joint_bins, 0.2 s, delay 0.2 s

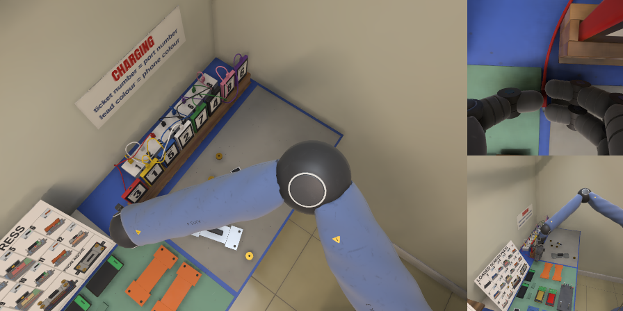R joints -35 121 2 91 -48 15 -111, 678 -807 834, 11 -12 -99, -75 -67 0, 1, tips 0 -14 158, 15 9 160, -15 11 160. Torso joints 595. Base. Camera 427 -610 1880, -8 -35 -94, -98 19 1

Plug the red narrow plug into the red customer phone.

126 134 126 130 125 129 124 0 128 128 128 128 128 128 128 128 128 128 128 128 128
